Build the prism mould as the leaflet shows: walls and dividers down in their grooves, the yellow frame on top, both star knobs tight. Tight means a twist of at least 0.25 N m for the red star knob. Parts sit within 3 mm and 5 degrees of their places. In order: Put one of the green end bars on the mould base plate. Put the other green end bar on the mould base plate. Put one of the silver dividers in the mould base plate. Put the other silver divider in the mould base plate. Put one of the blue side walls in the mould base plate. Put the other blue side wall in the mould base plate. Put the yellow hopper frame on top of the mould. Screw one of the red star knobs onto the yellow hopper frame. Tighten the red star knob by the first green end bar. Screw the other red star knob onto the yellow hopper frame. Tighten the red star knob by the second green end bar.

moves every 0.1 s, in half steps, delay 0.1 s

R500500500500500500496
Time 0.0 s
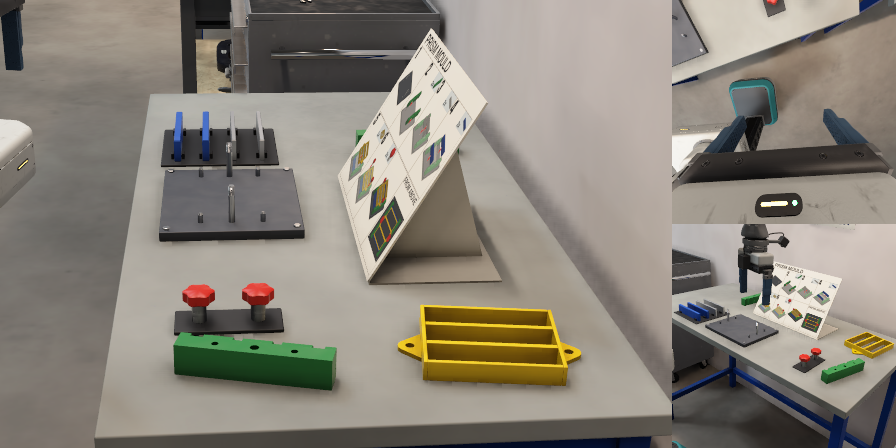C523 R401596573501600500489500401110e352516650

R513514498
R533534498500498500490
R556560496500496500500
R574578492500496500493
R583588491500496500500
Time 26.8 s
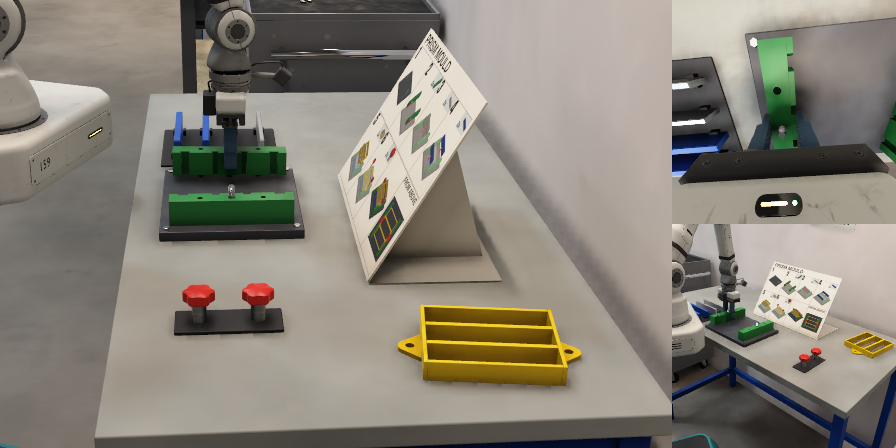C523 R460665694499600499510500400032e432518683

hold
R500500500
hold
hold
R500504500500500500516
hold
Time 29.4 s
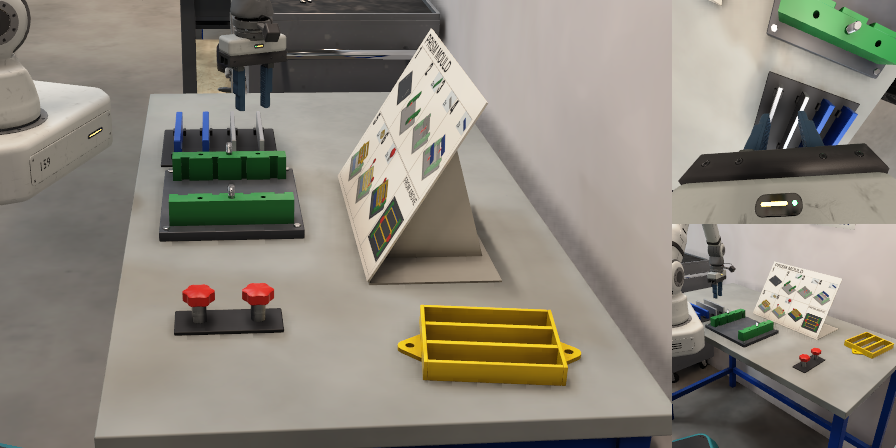C523 R467651732500600500411500455039e422517697

R513502558500554500500
R508508544500542500500
R505506524502522499500
hold
hold
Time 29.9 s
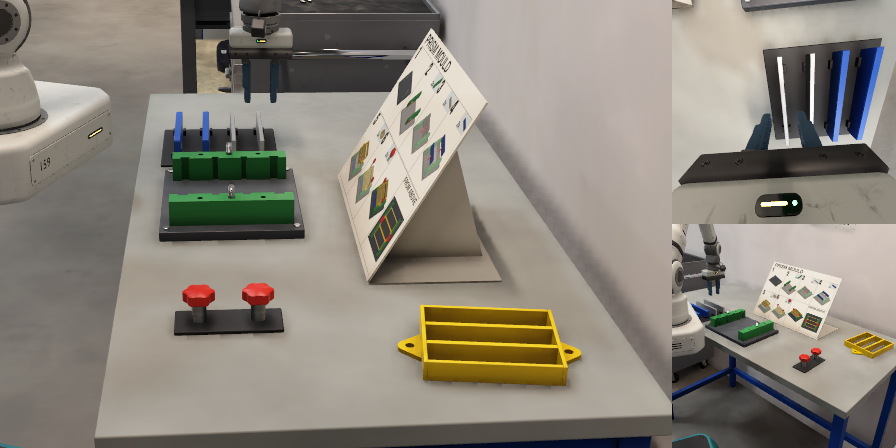C523 R470652743500600500401500490036e424522704

R500500500500500500500
R500500500
hold
R500502500
R500524503
R499546506500500500493
R499558506
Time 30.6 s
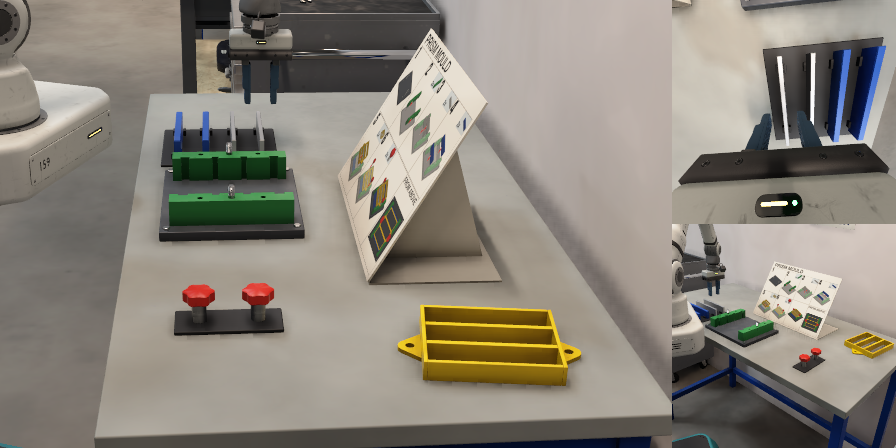C523 R469654743500600500401500490036e425523705

R501558504500500500484
R500554500
R500544500
R500526500
hold
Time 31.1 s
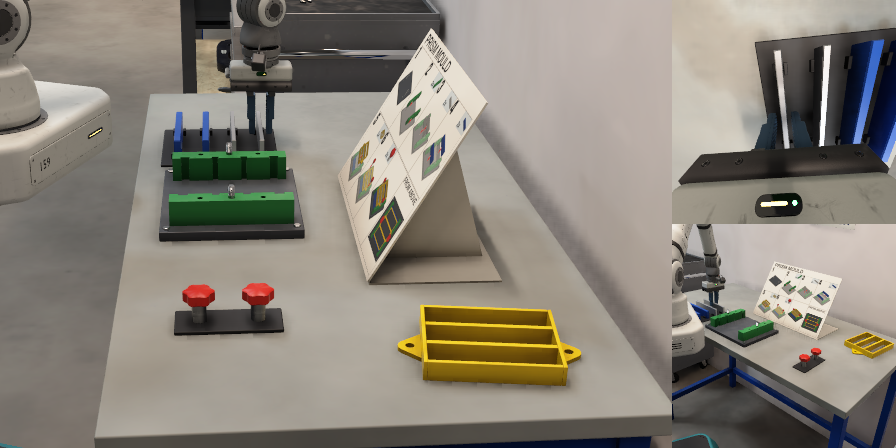C523 R469668744499600500401499490020e430532710

hold
R499498498500500500480
hold
hold
hold
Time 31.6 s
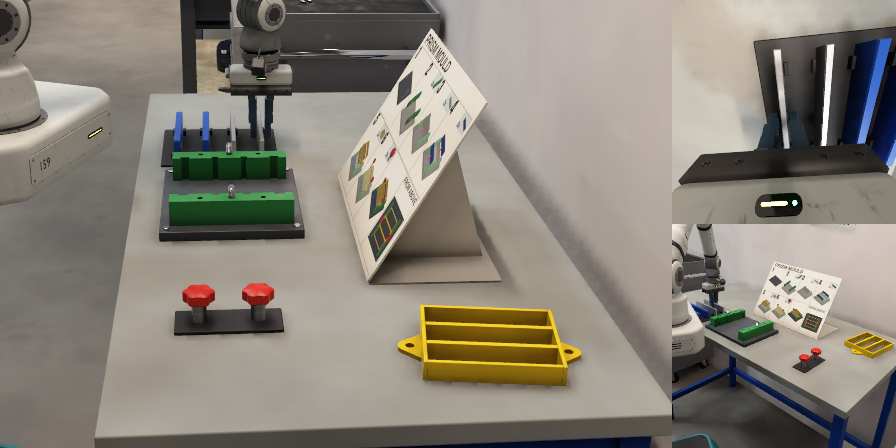C523 R469669744500600500400500490010e431532711

hold
hold
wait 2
R500470500
R499438496
R498414477
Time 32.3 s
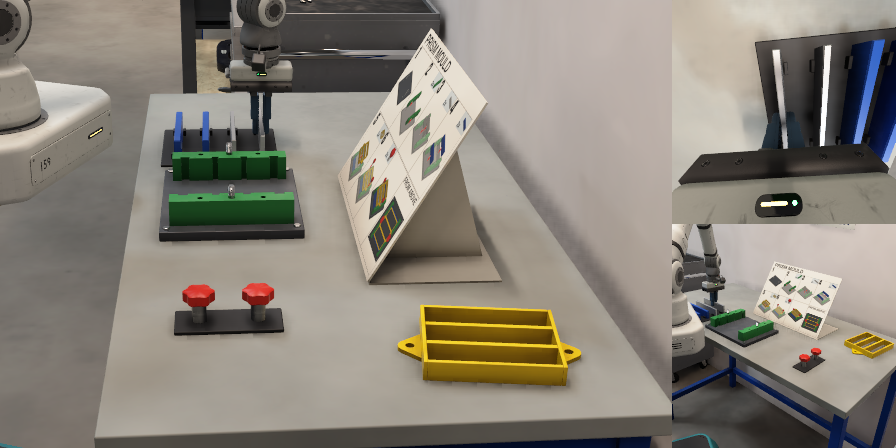C523 R470665744500600500401500490007e430531710

R499412451
R499434421
R499462394
R498484380
R497494375
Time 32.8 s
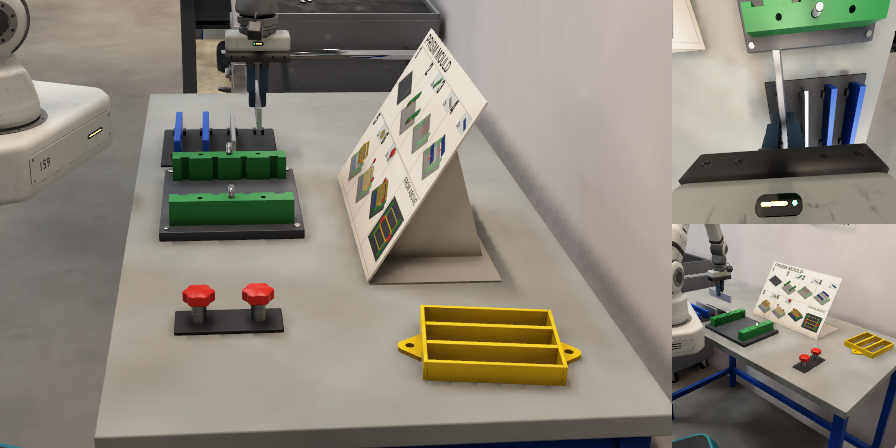C523 R469649725500600500401500490007e423517695

R497500375
R498500372
R498500372
R497500375
R496504381
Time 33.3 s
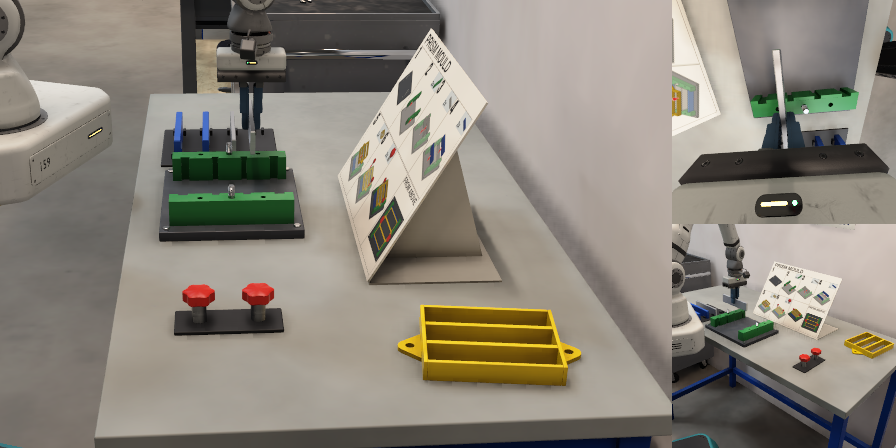C523 R469649691500600500400500490007e422511678

R498510390
R498522417498500501500
R499528448
R501520477
R501506492
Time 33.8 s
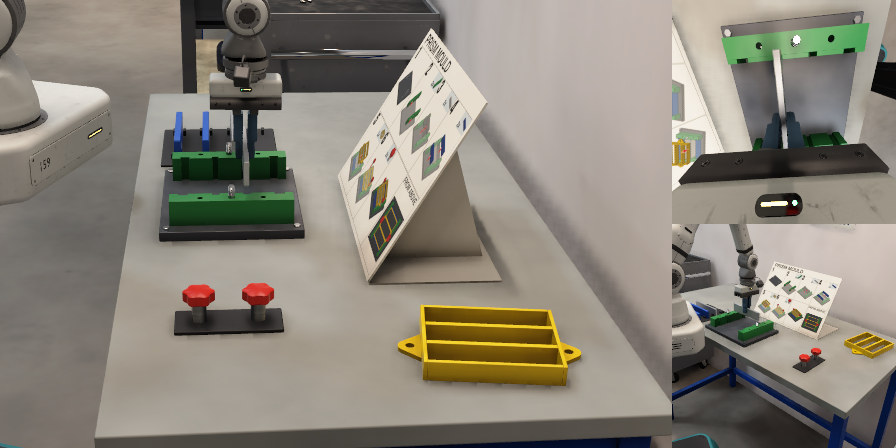C523 R468653669499600500400499490007e426511665

hold
R500500500
R501500502
R499498508
R498498514
